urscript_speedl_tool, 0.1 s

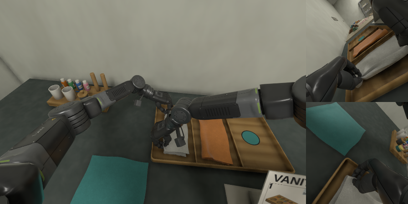R 42 560 297, 23 97 -2, -97 23 10, 0, tips 17 41 122, 25 55 125, 6 54 124, -10 43 56, -22 42 51. L 67 559 485, 27 96 -3, -96 27 10, 0, tips 16 -41 124, 21 -54 126, 2 -50 124, -10 -43 56, -22 -42 51. Base. Head 14 43. Camera 597, -1 71 71, 100 1 0

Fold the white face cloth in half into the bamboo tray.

speedl(in_tool([-0.001, 0.028, 0.021, 0.00, 0.00, 0.00]), a=5) # right
rq_move(255) # right
set_thumb([0.006, 0.015, -0.001]) # right
set_index([0.000, 0.000, 0.000]) # right
set_middle([0.000, 0.000, 0.000]) # right
set_ring([0.000, 0.000, 0.000]) # right
set_little([0.000, 0.000, 0.000]) # right
speedl(in_tool([-0.003, 0.024, 0.013, 0.07, 0.01, 0.01]), a=5) # left
rq_move(255) # left
set_thumb([0.000, 0.000, 0.000]) # left
set_index([0.000, 0.000, 0.000]) # left
set_middle([0.000, 0.000, 0.000]) # left
set_ring([0.000, 0.000, 0.000]) # left
set_little([0.000, 0.000, 0.000]) # left
set_base([0.000, 0.000, 0.00])
set_head([0.00, 0.00])
